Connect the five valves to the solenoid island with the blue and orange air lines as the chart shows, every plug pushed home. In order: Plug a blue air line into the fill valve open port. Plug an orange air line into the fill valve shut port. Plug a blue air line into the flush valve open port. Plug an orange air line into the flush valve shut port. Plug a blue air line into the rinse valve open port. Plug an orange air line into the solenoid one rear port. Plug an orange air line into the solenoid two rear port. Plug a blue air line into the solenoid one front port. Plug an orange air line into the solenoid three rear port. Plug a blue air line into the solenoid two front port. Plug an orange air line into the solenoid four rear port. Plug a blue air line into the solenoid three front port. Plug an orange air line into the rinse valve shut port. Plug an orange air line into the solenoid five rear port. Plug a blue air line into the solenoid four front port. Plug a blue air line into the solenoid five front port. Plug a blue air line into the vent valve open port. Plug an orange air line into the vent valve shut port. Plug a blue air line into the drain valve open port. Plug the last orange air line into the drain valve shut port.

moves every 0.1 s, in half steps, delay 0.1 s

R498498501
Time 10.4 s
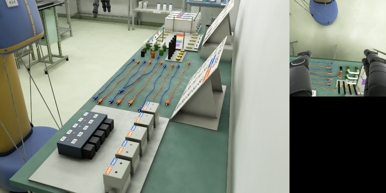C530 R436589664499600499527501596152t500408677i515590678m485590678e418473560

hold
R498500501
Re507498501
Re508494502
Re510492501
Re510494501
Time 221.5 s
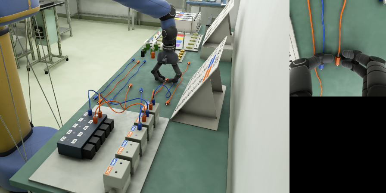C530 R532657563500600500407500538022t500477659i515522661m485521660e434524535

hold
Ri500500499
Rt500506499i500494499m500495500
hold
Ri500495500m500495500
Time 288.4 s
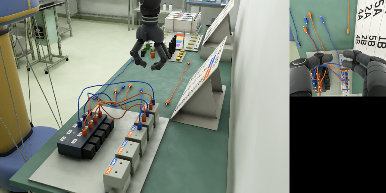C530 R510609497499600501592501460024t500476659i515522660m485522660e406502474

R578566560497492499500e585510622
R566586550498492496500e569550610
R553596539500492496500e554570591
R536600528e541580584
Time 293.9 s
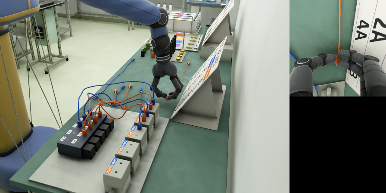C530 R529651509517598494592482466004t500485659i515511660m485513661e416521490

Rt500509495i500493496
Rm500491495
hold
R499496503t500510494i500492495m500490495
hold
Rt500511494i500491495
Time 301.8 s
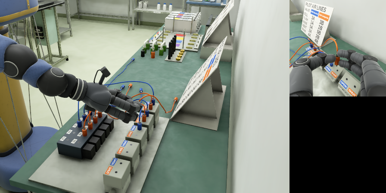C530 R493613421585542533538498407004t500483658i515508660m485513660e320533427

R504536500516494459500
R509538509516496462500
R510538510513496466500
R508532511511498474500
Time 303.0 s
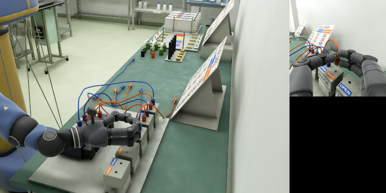C530 R495625421591501542542497409004t500484658i515508660m485513660e327566439

Ri500495498m500495498
Rt500505498
Rt500506497i500494497
R497498504t500507497m500494497
R493510504497500499500
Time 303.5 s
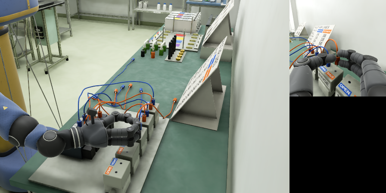C530 R495625421591501542542497409004t500484658i515508661m485513660e326566439

R489520504495500498500t500508496i500493496m500493497e503528514
R492518507e504532516
R499510507t500509495i500492495m500492496
R506502506
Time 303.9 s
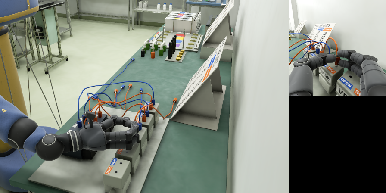C530 R494629421591502542542495409003t500485658i515508661m485513660e326570441

R506500506
R503500505t500510495i500491495m500491496e512520514
R499504503
R496506502t500511494i500490494m500490495
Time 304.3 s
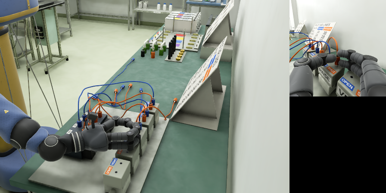C530 R495630421591502542542495409003t500485658i515508661m485513660e326571442

R496506502i500489494
R496506502t500512493m500489494
Rt500513493i500489493
Rt500513492i500488493m500488494
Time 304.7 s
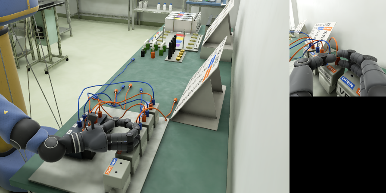C530 R494631421591501542542495409003t500485659i515507661m485513660e327572442

hold
R496504502t500514491i500487492m500487493
R496508502
R496514500
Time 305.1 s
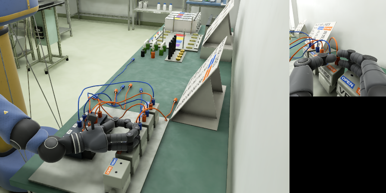C530 R494631421591501542542495409003t500485659i515507661m485513661e327572442

R495520498t500516490i500486491m500486492
R495522498
R495520498
Rt500517489i500485491m500485492
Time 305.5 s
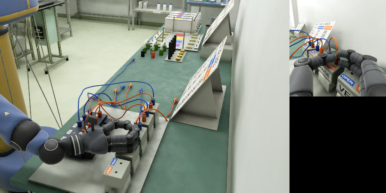C530 R494632421591501542542494409003t500485659i515507661m485513661e328573443

R495510498
R496504500t500519488i500484490m500484491
R496500502
R496498502
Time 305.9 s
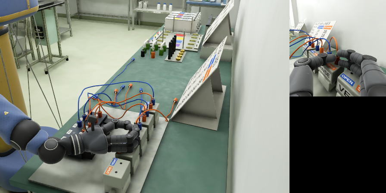C530 R494632421591502542542494409002t500485659i515507661m485512661e327572442

hold
hold
Rt500518488i500486490m500485491
R496498502t500508494i500497495m500494495
R496496502t500497498i500510498m500505498
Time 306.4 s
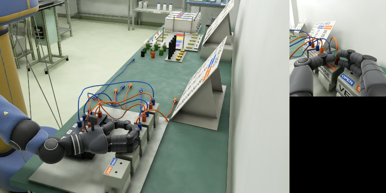C530 R494632421591502542542494409002t500485659i515507661m485512661e327572442

Rt500491501i500515499m500510499
Rt500490502i500515500m500511500
Rt500493501i500509501m500510501
Rt500498499i500503500m500507500
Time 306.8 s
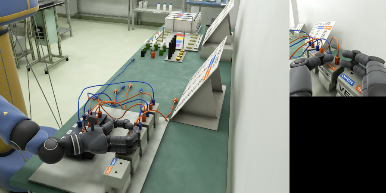C530 R494632421591502542542495409024t500476660i515522660m485522660e326572442

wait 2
R497496504m500501500
hold
R497496504m500499500
hold
R495494503m500498500
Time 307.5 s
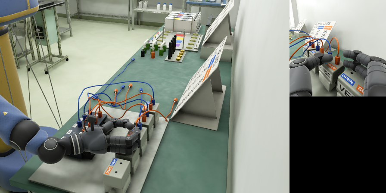C530 R494632421591502542542495409026t500476658i515523660m485526660e326572442

R486492499m500497500
R470488491m500497501
R455478484
R438464479m500499500
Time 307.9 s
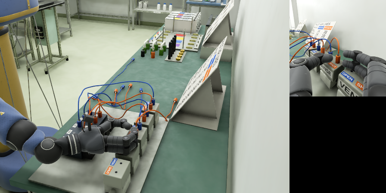C530 R490631420591502541541495409025t500476658i515523660m485523660e320571440

R442444490495502503500
R469412519484504509500e431430460
R501394547475504516500
R521400564464506522500
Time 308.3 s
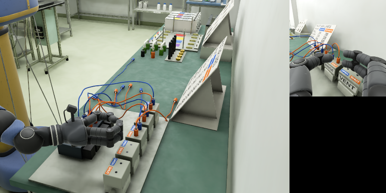C530 R481617420592509538539490409024t500476659i515523660m485522660e305556432

R532418571454504525500
R537436576448502526500
R538452575446498527500
R537464576445494528500
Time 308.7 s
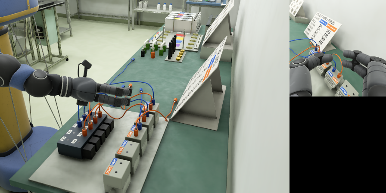C530 R489602435589536528540467415024t500476659i515523660m485522660e306540427

R537468573443490529500e575462500
R538476575440484528500
R541478576437478530500
R542484582434472534500
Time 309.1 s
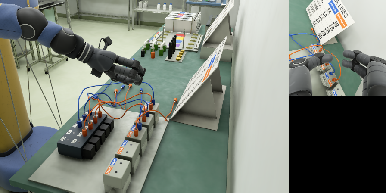C530 R497598449578561514555444439024t500476659i515523660m485522660e324534428

R543488579435466535500
R545492578438460536500e657456546
R545494578441458539500
R542496577444456540500
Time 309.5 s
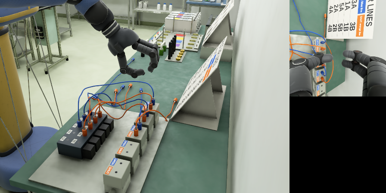C530 R506597464559581499580442486024t500476659i515523660m485522660e354525436

R540498578449454539500
R541502576458454539500
R542506577462456539500e650452608
R541512580466458539500e639436613
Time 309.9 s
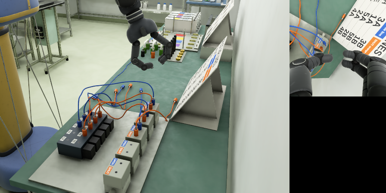C530 R514598479538592486589468533024t500476659i515523660m485522660e385515454

R542516582472458536500e630432623
R542518582475458534500e618448629
R543530588479454528500e604458628
R546544593484448520500e585464618
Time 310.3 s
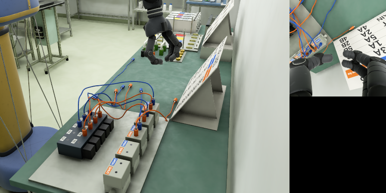C530 R524602495520595476577500564024t500476659i515523660m485522660e409502478

R543566584488448516500e567496602
R534588570491454512500
R526602556493462508500
R518606542495472507500
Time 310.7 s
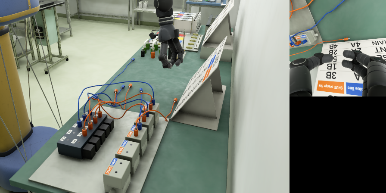C530 R533618511518595475549514586024t500476659i515523660m485522660e421505497

R512598530497484504500
R507582521
R499558510
R496536505501500497500
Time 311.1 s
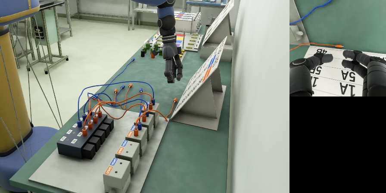C530 R536637516517595475539517591024t500476659i515523660m485522660e425517504

R496520502
R497512504
R497506504
hold
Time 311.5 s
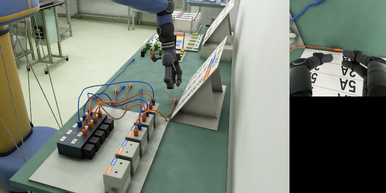C530 R536642516518595475539516591024t500476659i515523660m485522660e424519504

hold
hold
hold
R496510489499498498500
R493522474
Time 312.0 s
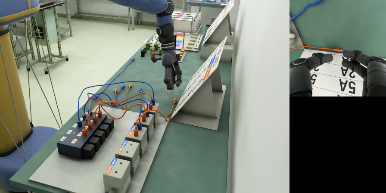C530 R536643516519595475538516591024t500476659i515523660m485522660e424520503

R493530465500496500500
R495532466499496498500
R497532474
R500530484
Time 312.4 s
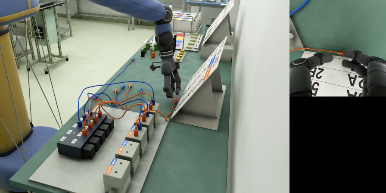C530 R535651508519595475536517592024t500476659i515523660m485522660e422524501

R502524492
R503518496
R502508499
R498506501
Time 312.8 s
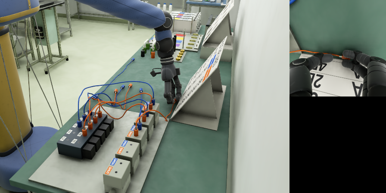C530 R536655507519595475536517592024t500476659i515523660m485522660e422528502

hold
hold
R492498502i500500501
R489498504
